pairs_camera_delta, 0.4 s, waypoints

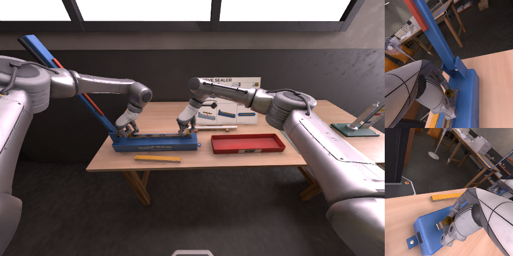R -24 28 673, 1 76 65, -79 41 -46, 8, tips 17 35 122, 18 69 124, 7 49 68, -12 47 60. L -323 37 663, 0 76 64, 79 -40 46, 9, tips 17 -33 122, 18 -68 123, 7 -48 68, -11 -47 60. Base. Head 0 40. Camera 547, 0 -76 -65

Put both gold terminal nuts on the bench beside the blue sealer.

R: position x=+3 y=+0 z=-1 rotation rx=+0.2 ry=+33.0 rz=+29.2 grip=+6 thumb thumb_x=-1 thumb_y=-6 thumb_z=+0 index index_x=-1 index_y=+2 index_z=+0 middle middle_x=+0 middle_y=-2 middle_z=+11 ring ring_x=+1 ring_y=-4 ring_z=+10 | L: position x=+0 y=-1 z=-2 rotation rx=+0.1 ry=+33.0 rz=+28.3 grip=+5 thumb thumb_x=-1 thumb_y=+4 thumb_z=+0 index index_x=-1 index_y=-5 index_z=+0 middle middle_x=+0 middle_y=+1 middle_z=+10 ring ring_x=+0 ring_y=+3 ring_z=+9 | base forward=+0 left=+0 turn_left=+0.0
